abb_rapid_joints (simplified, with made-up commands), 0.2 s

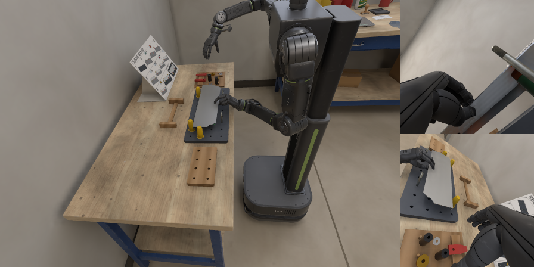R joints 31 90 -42 113 110 -50 -42, 420 -346 1035, 0 0 -100, 58 82 0, 81, tips 13 -10 103, 18 89 104, 3 90 105, -11 90 102, -24 88 86. L joints -8 6 -57 86 -120 -74 111, 384 -4 913, 95 14 -27, -27 -4 -96, 0, tips 12 -35 103, 19 -45 104, 6 -45 105, -9 -36 47, -18 -35 43. Torso joints 809. Base. Camera 273 950 1593, 17 -72 -68, -99 -13 -11
T_ROB_R: MoveAbsJ [31.4,89.9,-41.8,112.8,110.1,-50.3,-42.2], v10, fine, tool0;
T_ROB_R: g_MoveTo 80.6;
T_ROB_R: Set_thumb [12.6,-10.5,103.3];
T_ROB_R: Set_index [17.7,89.1,104.2];
T_ROB_R: Set_middle [3.3,89.7,105.3];
T_ROB_R: Set_ring [-10.5,89.9,102.2];
T_ROB_R: Set_little [-23.6,87.9,85.7];
T_ROB_L: MoveAbsJ [-7.7,6.2,-57.5,86.5,-120.3,-73.9,111.2], v10, fine, tool0;
T_ROB_L: g_MoveTo 0.0;
T_ROB_L: Set_thumb [12.2,-35.4,103.4];
T_ROB_L: Set_index [19.0,-45.1,103.7];
T_ROB_L: Set_middle [6.5,-45.0,104.7];
T_ROB_L: Set_ring [-8.7,-35.8,46.7];
T_ROB_L: Set_little [-18.4,-35.4,42.6];
Set_torso [808.9];
Set_base [0.0,0.0,0.0];

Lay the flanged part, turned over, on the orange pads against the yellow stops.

T_ROB_R: MoveAbsJ [31.5,89.7,-41.7,112.8,109.9,-50.4,-42.0], v10, fine, tool0;
T_ROB_R: Set_thumb [12.5,-10.3,103.3];
T_ROB_R: Set_index [17.8,89.0,104.3];
T_ROB_R: Set_little [-23.7,87.8,85.8];
T_ROB_L: MoveAbsJ [-7.6,5.7,-56.7,86.2,-119.6,-74.0,110.8], v20, fine, tool0;
T_ROB_L: Set_thumb [11.0,-48.9,97.3];
T_ROB_L: Set_index [19.3,-44.0,103.3];
T_ROB_L: Set_middle [4.0,-34.4,98.8];
T_ROB_L: Set_ring [-8.8,-36.0,46.5];
T_ROB_L: Set_little [-18.1,-35.4,42.6];
Set_base [0.1,0.0,0.0];
